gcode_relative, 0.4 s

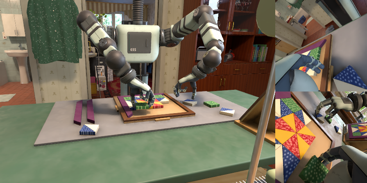R 577 -57 52, 1 1 -100, 2 100 1, 45, tips 12 10 105, 20 68 105, 5 68 105, -8 36 47. L 482 164 52, 0 -1 -100, 65 76 0, 59, tips 13 -3 104, 19 -75 105, 5 -75 105, -8 -34 55. Base. Camera 1228 -172 297, -95 14 -28, 14 99 1

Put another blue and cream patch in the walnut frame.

T1 G91 G1 X-5.5 Y8.6 Z0.1 A-0.1 B0.0 C5.3 S30.4
T2 G91 G1 X-3.1 Y24.2 Z0.0 A0.2 B-0.2 C-8.1 S59.5
